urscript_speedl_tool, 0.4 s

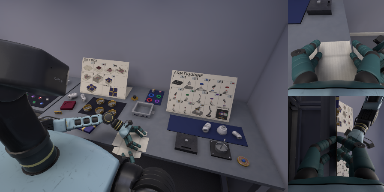R -96 720 472, -33 0 94, 0 -100 0, 0, tips 19 -5 130, 19 8 130, -19 7 130, -19 -6 129. L -25 693 546, 80 54 -26, -31 0 -95, 75, tips 19 46 131, 19 -46 131, -19 -46 131, -19 47 131. Base. Camera 720, 0 57 82, 100 0 0

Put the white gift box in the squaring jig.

speedl(in_tool([0.000, 0.000, 0.000, 0.00, 0.00, 0.00]), a=5) # right
rq_move(255) # right
set_thumb([0.000, 0.021, -0.021]) # right
set_index([0.000, -0.029, -0.033]) # right
set_middle([0.000, -0.029, -0.033]) # right
set_ring([0.000, 0.028, -0.030]) # right
speedl(in_tool([0.039, 0.002, -0.026, 0.09, 0.01, -0.06]), a=5) # left
rq_move(83) # left
set_thumb([0.000, 0.000, 0.000]) # left
set_index([0.000, 0.000, 0.000]) # left
set_middle([0.000, 0.002, 0.000]) # left
set_ring([0.000, -0.003, 0.000]) # left
set_base([0.000, 0.000, 0.000])
